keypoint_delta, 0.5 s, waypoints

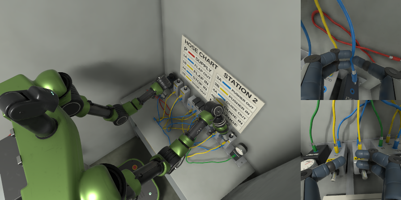R 291 1101 420, 7 100 5, -55 0 84, 18, tips 0 -18 130, 12 16 131, -12 17 131. L -43 1199 766, 13 99 4, -84 9 54, 0, tips 0 11 130, 12 -6 131, -12 -6 131. Base. Camera 1277, -8 85 52, 100 10 0

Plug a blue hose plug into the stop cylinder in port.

R500500500497500504502500496t500500500i500500500m500500500 L519490500500500502486503500t500491495i500507496m500506497 B500500500
